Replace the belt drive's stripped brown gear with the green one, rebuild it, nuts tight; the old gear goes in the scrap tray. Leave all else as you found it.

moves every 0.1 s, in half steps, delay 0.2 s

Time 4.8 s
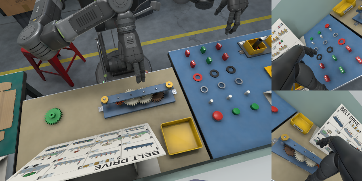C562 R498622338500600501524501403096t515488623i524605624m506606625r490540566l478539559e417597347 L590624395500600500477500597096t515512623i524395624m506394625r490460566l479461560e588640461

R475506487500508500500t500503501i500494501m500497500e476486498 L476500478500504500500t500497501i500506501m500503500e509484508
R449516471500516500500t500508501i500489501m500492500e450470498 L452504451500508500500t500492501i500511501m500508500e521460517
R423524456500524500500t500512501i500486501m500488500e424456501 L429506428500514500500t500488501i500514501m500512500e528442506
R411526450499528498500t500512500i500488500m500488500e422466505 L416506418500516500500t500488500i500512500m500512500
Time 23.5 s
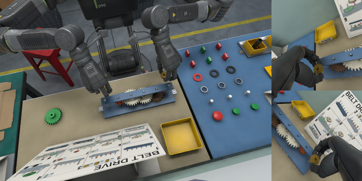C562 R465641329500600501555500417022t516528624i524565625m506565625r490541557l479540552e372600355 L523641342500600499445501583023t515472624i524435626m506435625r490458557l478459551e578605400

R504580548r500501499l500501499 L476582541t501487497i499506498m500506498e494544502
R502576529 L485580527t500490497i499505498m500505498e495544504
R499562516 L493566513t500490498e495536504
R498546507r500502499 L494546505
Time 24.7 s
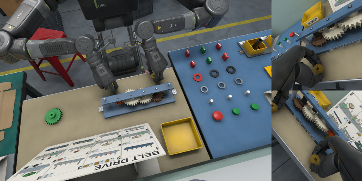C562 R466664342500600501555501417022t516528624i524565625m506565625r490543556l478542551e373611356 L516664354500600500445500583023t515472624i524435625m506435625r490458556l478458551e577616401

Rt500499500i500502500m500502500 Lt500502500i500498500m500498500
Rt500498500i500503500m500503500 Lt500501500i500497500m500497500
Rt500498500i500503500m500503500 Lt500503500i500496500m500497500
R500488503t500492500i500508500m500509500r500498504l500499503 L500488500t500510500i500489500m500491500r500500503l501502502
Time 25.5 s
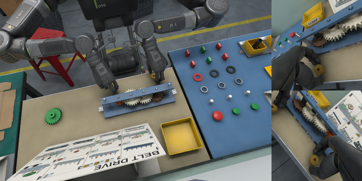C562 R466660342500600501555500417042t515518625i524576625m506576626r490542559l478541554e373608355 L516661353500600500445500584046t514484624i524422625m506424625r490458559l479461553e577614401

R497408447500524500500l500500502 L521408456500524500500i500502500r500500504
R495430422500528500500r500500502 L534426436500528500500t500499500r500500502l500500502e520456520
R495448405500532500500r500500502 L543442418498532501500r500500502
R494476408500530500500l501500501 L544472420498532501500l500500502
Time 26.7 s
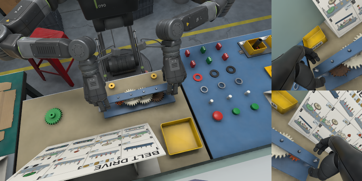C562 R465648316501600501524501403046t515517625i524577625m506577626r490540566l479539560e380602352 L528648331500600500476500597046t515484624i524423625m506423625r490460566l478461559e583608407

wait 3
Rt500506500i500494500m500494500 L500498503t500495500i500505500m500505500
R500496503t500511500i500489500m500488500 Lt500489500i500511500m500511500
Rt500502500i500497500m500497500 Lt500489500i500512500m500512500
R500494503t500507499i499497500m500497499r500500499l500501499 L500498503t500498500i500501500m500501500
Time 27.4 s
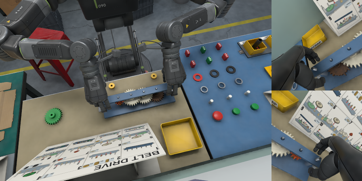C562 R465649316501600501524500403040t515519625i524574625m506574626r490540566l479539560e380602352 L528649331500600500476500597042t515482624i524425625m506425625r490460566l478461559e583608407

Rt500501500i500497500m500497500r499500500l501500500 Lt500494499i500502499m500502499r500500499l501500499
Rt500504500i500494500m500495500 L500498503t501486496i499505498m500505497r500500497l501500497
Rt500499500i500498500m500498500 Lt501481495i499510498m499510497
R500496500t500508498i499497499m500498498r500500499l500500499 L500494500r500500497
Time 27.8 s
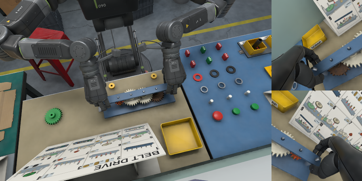C562 R465649316501600501524500403029t515525624i524568626m506568626r490540566l479539559e380602352 L528649331500600500476500597028t515474624i524431625m506431625r490460565l479461559e583608407

R501480502t501516496i499494498m500495497r501500497l500500497 L501478502i499510498r500500497l501499498
R500460503t502520494i499492497m500492496l501500497 L501460502t502483495m500509497l501499498e502478499
R500444503r500500497 L500448503r500500497l500499498e500470497
R499444508t502519495i499490498m499490497r500500497l501501497 L499446508l500500498
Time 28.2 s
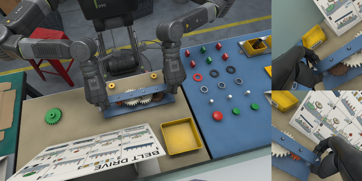C562 R465647316500600501523501403026t515527624i524567625m506568625r490540564l479539558e380600352 L529647331500600500476500597025t515473624i524433625m506433625r490460561l479460556e583607407

R492452532i499490498 L492452532r500499497l500500498
R485468559r500500497 L484466558
R477500581r500500497l500500498 L478498583r500499498l500499498
R476534590 L478532593
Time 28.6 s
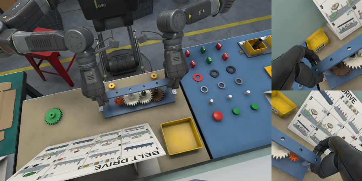C562 R464637319501600500524500403025t515527624i524567625m506567625r490540561l479540555e379596352 L528637334500600500476500597025t515473624i524433625m506433625r490459558l479460553e584602408

R481568580 L481568586e520530532
R485584562m500491497r500501498l500501498 L486588567t501483495r499499499l500499499e514538527
R489592541 L490596543e509542521
R491586525 L494586525
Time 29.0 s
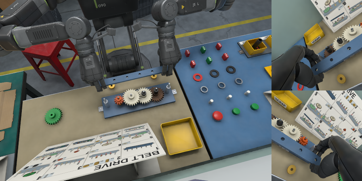C562 R460645335501600500524500403025t515527624i524567625m506567625r491540559l479540553e375601354 L524646351500600500476501597025t516473624i524433625m506433625r490459557l478459551e588607414

R494568512r499501499l500501499 L497566512
R498546507 L498542507
R500522503 L500520503
Rr500502499
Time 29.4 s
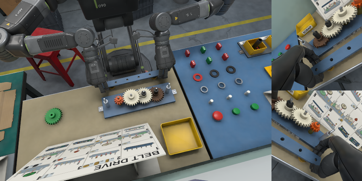C562 R459661340501600501524500403025t515527624i524567625m506567625r490541557l478541551e374609355 L523661356500600500476500597025t516473624i524433625m506433625r490458556l478458551e588614416

hold
hold
R500498500500500500500 L500498500500500500500
hold
hold
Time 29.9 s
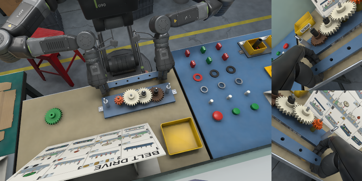C562 R459662340501600500524500403025t515527624i524567625m506567625r490543556l478542551e374609355 L523663356500600500476500597025t516473624i524433625m506433625r490458556l478458551e588615416

hold
R498500501t501512497i499494498m500495498 Lt500489498i499505499m500505499
R498500504t500502500i500499500m500499500 Lt500498500i500501500m500501500
Rt500499500i500501500m500501500 L500500503t500501500i500499500m500499500
Rt500499500i500502500m500501500 Lt500501500i500498500m500498500
Rt500498500i500502500m500502500 Lt500501500i500498500m500498500
R498494501t500498500i500502500m500502500 L498494501t500501500
R498478501t500495500i500505500m500506500r500498502l500499502 L498478501i500499500
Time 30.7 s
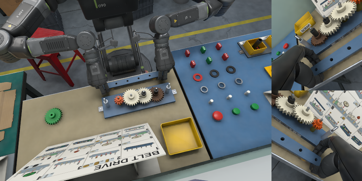C562 R459663340501600500524500403029t515525624i524568625m506569625r490543556l478542551e374609355 L523663356500600500476500597029t516475624i524431625m507431625r490458556l478458551e588615417

R500458500500498500500m500504500r500499504l500499503 L498460497500502500500m500499500r500500501l500500501
R500434490500490500500r500497505l501498506 L493444478500510500500t500501500i500499500r500500502l500501502
R498420478500480500500r500499506l500500504 L487436457500518500500r500501504l500502503
R497428470500472500500r500500504l500499502 L484442447500528500500t500502500i500499500m500499500l500500503
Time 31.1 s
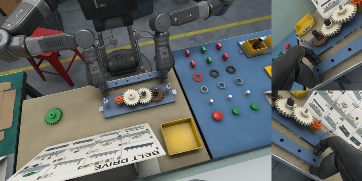C562 R459658340501600500525500403038t515521624i524573625m506574625r490542559l478540553e373606355 L523658355500600500477500597031t515476624i524430625m507430625r490458557l478458551e588612415

R498448468500468500500r500500504l500500502 L485452448500536500500r501503504l501501505
R499460466500468500500r500500502 L487454447500540500500r501502504l501500503
R501462462500466500500r500500502 L487452441498540501500e490474480
R500462457500466500500l500500502 L486458443498540501500r500500502l500500502
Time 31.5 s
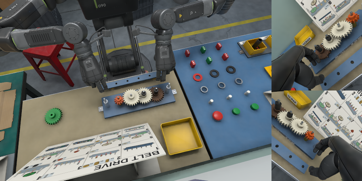C562 R459645334500600501543500409039t515520624i524574625m506574625r490540564l478539557e368600357 L520648345500600500497500600034t515477624i524429625m507429625r490460562l478460556e586607411

R500464454500466500500r500500501 L486472450500540500500
R500466457499470498500 L488498451500538500500r499499502l500501502
R502470463499474498500l501500501 L487522454498534501500
R501480479 L492550471498520501500
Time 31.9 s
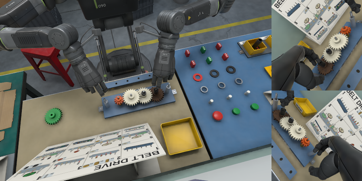C562 R459638325500600501562501422039t515520624i524574625m506574625r490540566l478539559e366598358 L517641334500600501525499597034t515478624i524429625m507429625r490461564l478460558e583605407

R501492494500494500500 L497560490
L501544502
R500498503 L501518504
hold
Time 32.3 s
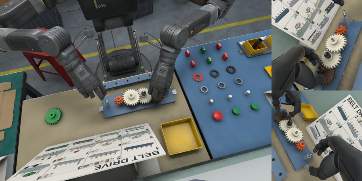C562 R459635321500600501569500428039t515520624i524574625m506574625r490540566l479539560e366597358 L516649328500600500537500593034t515478624i524429625m507429625r490460566l478461559e582609405

hold
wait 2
L501496502t500498500i500503500m500503500
L503496500t500493500i500508500m500508500
Lt500489500i500512500m500512500
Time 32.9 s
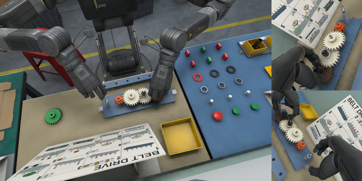C562 R459635321500600501569500428039t515520624i524574625m506574625r490540566l479539560e366597358 L516652328500600500536500593034t515478624i524429625m507429625r490460566l478461559e582610406

R500494503 Lt500489500i500511500m500511500
R498482501 Lt500492500i500506500m500505500
R504472502 Lt500500499i500501499
R531478504500498500500 Lt500492497i499503498m499505497r500500499l501500499
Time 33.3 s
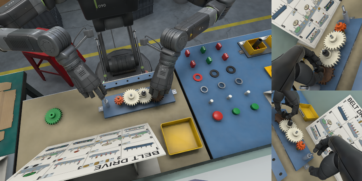C562 R459635321500600501569500428039t515520624i524574625m506574625r490540566l479539560e366597358 L516652328500600500536500593014t516469625i524441626m507439626r490460566l478461559e582610406

R561494503500496500500 L501494502t501485494i498507497m499509495r500500497l501500497
R582512505500494500500e568496467 L501476502t501482493i498508497m499509495
R585524505500494500500 L504452502t501482494i499508498m500510496r500500497
R583530506500492500500 L503430500t500489497i499505499m500507498r500500497l501500498
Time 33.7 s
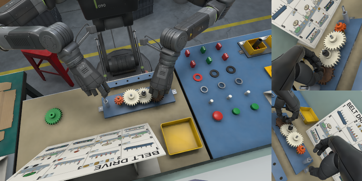C562 R467632321500600501570501429039t515520624i524574625m506574625r490540566l479539560e375595354 L516651328500600500536500593011t516467624i523442625m506440625r490460564l479460557e582609406

R581536506500492500500 L506426505t500487496i499506498m500508497l501499498
R576540504499492498500 L529450533499504498500t500486495i498508497m499510495r500500497l500499498e523474530
R565546502 L553486565500506500500t500489497i499505498m499508496r500499497l500500498
R539556505 L568516587500508500500t500488496l500500498
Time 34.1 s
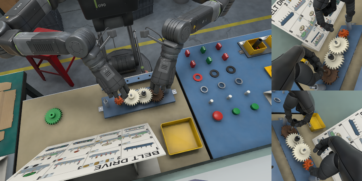C562 R483639322500600502574501433039t515520624i524574625m506574625r490540566l479539560e389598349 L517639329500600500537500593011t516467624i523442625m507440626r490460561l479460555e584604407

R515558503 L566532588500508500500t500486495i499506498m499508496r500499498l500499498
R498542501 L561550585500508500500t500487496i499505499m500507497r500499498l500499498
L552562573502508499500
L540574555t500489497r500499499l500499499
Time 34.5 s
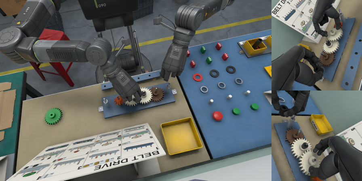C562 R491649322500600501575501434039t515520624i524574625m506574625r490540566l479539560e393602348 L529641343500600499541501591011t516467624i523442625m506440625r490460558l478459553e592605422

L525580536503504500500r500498499
Ri499500500 L512570519501502502500i500504498
L502548506
L498524501
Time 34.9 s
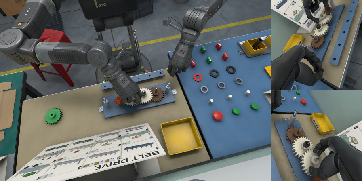C562 R491651322501600501575500434039t515520624i524574625m506574625r490540566l479539560e393603348 L538658355500600500545500589011t515468624i523443625m507440625r490458556l478458551e597610439

hold
hold
Lt500487496i499504499
Ri500499500 Lt500488496i499503499
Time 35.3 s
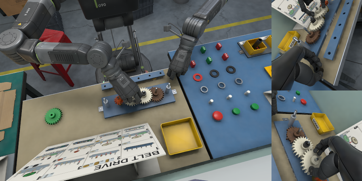C562 R491651322501600501575500434039t515520624i523574625m506574625r490540566l479539560e393603348 L538662355500600500545500589011t515468624i524443625m507440625r490457556l478458551e597611439

R496502501t500506500i500495500m500495500 Lt500494499i499502500m500504499
R496504501t500511500i500489500m500489500 L497498500t500501500i500500499m500501500
Rt500512500i500488500m500488500 Li500499500m500499500
R497504500t500504500i500497500m500499500 Lt500501500i500498500m500498500
Rt501512497i500495498m500496498r500500499l500500499 Lt500501500i500497500m500497500
Rt501521493i499492497m499492496r500500497l500500497 Lt500502500i500497500m500497500
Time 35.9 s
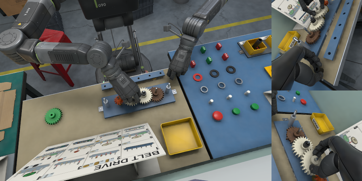C562 R491650322501600501575500434024t515526625i523565626m506564625r490540566l479539560e393603348 L538662355500600500545500589014t515470624i524442624m507440625r490457556l478458551e597611439

Rt502527490i499489496m499488495 L497484500t500509500i500490500m500491500r500500503l501502502
Rt502524491m499490496r500500497l501500497 L497462500t500508500i500490501r500501504l500501503e502482496
R497488500i498489497r500500497l501501498 L487440490t500505500r500502507l501502505
R497462500t502523492l501501498 L469426476l500501504
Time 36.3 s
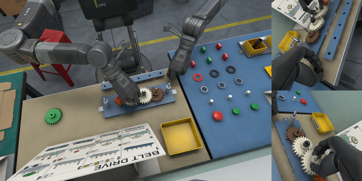C562 R490651322500600501575501434018t515530624i524562624m506563624r490540564l479540557e393603348 L538662355500600500545500590022t515472624i524437625m507435625r490457556l478458551e597611439

R498430501m500490496r500500497l500500498 L448426459500498500500r499499503
R497404502l500500498 L431436444500494500500i500499500r500500502l500500502
R481406495498502501500r500500497l500500498 L422452436500492500500r500500502
R451426480500506500500 L417458433499494498500l500500502
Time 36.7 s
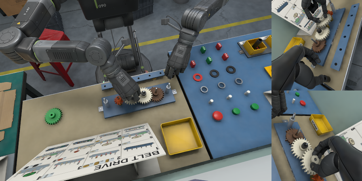C562 R491643322500600501575501434017t516530624i523562625m505562624r490540560l479540554e393598348 L531648349500600500544500590033t515478624i524430626m507429625r490458563l478460557e594607426

R420454469500510500500r500501498l500501498 L417464433499494498500e444484399
R402480462500514500500 L414470432499494498500r500501501e439482405
R395496463500516500500 L422492436500494500500l501500501e435492416
R394506461500516500500r499501499l500501499 L434524445500496500500e441510434
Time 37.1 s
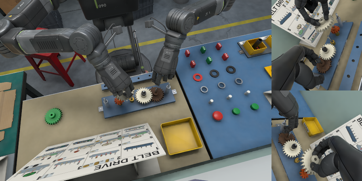C562 R480630318500600501572501430017t516531624i523562625m505562624r491541557l479541552e384594351 L516640335500600500539500592034t515478624i524429626m507429625r490459565l478460559e583604406

R396514461500516500500 L455552462
R401528463500518500500 L476564483497498500500
R417550471500516500500r500502499 L495552496
R437574478498512501500 L501528502
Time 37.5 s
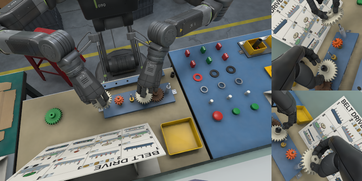C562 R459632309501600501563500423017t516531624i523562625m505562624r490542556l478542551e369596357 L503646325500600501537499593034t515478624i524429626m507429625r490460566l479460559e574608397

R462590487498508501500 L502506503
R482596496501506502500
R494584502500506500500e497528502
R500562503
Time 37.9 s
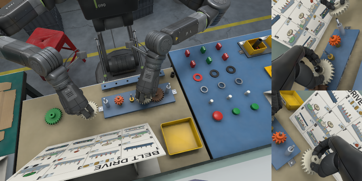C562 R448648305500600501557500418017t516531624i523562625m505563624r490543556l478542551e363604360 L503651325501600500537500593034t515478624i524429626m507429625r490460566l479460560e574610397

R502534503
R502512503
hold
hold
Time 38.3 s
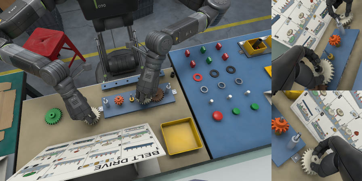C562 R448659305501600500555500417017t515531624i523562625m505563624r490543556l478542551e363606361 L503651325500600500537500593034t515478624i524429626m507429625r490460566l479460560e574610397

hold
R501498502t501522492i498488496
hold
hold
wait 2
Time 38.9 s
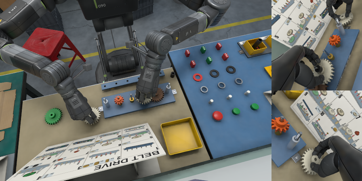C562 R448659305500600501555500417017t515531624i523562625m505563624r490543556l478542551e363606361 L503651325500600500537500593034t515478624i524429626m507429625r490460566l479460560e574610397

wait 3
R500498500t501516495i499492497m500493497 L500496503t500497500i500504500m500504500
R500500500t500505499i500498499m500498499 L498496504t500492500i500509500m500509500
Rt500499500i500501500m500501500 Lt500489500i500513500m500512500
Rt500499500i500501500m500501500 L500496503t500489500i500509500m500508500
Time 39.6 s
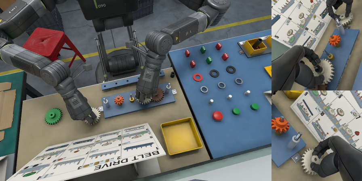C562 R448659305500600501555500417017t515530624i524562625m505563624r490543556l478542551e363606361 L503651325500600500537500593030t515476624i524431626m507431626r490460566l479460560e574610397

Rt500498500i500502500m500502500 Lt500497500i500506499m499503499
R498498501t500498500i500503500m500503500 Lm499504498
R500480503t500493500i500507500m500507500r500499502l500499501 Lt501492497i499506498m499508497r500500498l500500498
R502454503t500490500i500508500m500508500r500498504l500498504 L500490503t502484494i498508497m500511496r500500497
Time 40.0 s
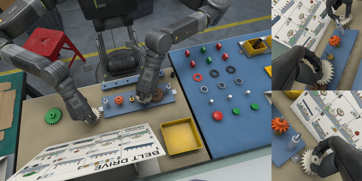C562 R448659305500600501555500417021t515528624i524564625m505565625r490543556l478542551e363606360 L503651325500600500537500593014t515468625i524441626m506438626r490460566l479460560e574610397

R511418504500496500500t500492500r500496505l501497504 L501456504t502481493i498509497m500511495l501500497
R525400509500494500500t500497500i500504500r500499506l501498505 L508422504i498510497m499512495r500500497
R553406519500490500500m501501501r500500504l500500503 L543426497500498500500r500500497l501500498
R580432531500486500500r500501503l500500503 L584458491501496502500l500500498
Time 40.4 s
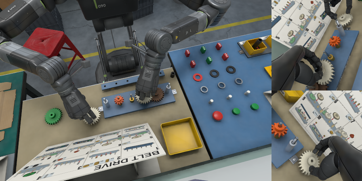C562 R449649305500600501556500417038t515519624i524573625m505573625r490540560l479539555e364601360 L503646325500600499537500593011t515467624i524442625m507440626r490460563l479460557e575606397

R602464537500484500500r500500502 L613490486501494502500r500500497l500500498
R612488540500486500500r500500502l500500502 L619506486500494500500e541502549
R615502540500486500500 L617518485500494500500r500499497l500499498e536504546
R616504542500486500500r500500502l501500501 L613528486500494500500
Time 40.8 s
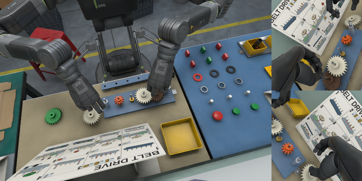C562 R465637311500600501564500423039t515520624i524574625m506574626r490541564l478539558e376598353 L519639323500600500534500594010t515467624i524443625m505440626r490460560l479460554e582605404

R614506543500486500500l501500501 L599552487500494500500
R611508545500486500500e594496480 L581572490499494498500t501482494r499499498l500499498
R607520543499486498500e593502486 L552588495
R596530539499490498500 L524588499
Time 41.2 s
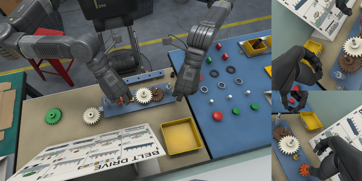C562 R488638319500600501571501429039t515520624i524574625m506573626r490541566l479539560e395597348 L541647320500600500530500595010t515467624i524443625m505440626r490459558l479459553e587609412

R558546526499494498500 L506574501500498500500r500498499
R521554511 L498550501
R497554502 L496524501
R494544502
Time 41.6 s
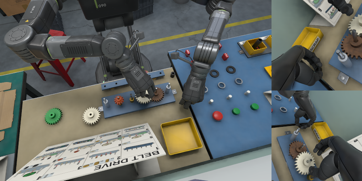C562 R504646325499600501575501434039t515520624i524574625m506573626r490541566l479539560e406601347 L546663319500600500529500596010t515467624i524443625m505440626r490458556l478458551e586615414

R497526500
R499510498
hold
hold
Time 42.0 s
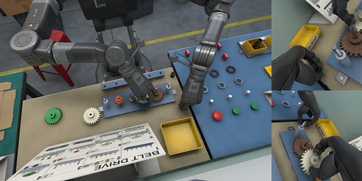C562 R504653325500600501575500434039t515520624i524574625m506573626r490541566l479539560e406604347 L546664319500600500528500596010t515467624i524444625m505441625r490457556l478458551e586615414

hold
hold
hold
R497496500
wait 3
L498498501500500500500
Lt500482494m501509497
hold
hold
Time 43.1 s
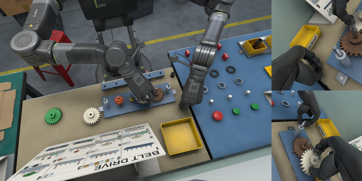C562 R504654325500600501575500434039t515520624i524574625m506573626r490541566l479539560e406604347 L546664319500600500528500596010t515467624i524444625m506441625r490457556l478458551e586615414

R497498502 Lt501481493m499509496
hold
L498498501
hold
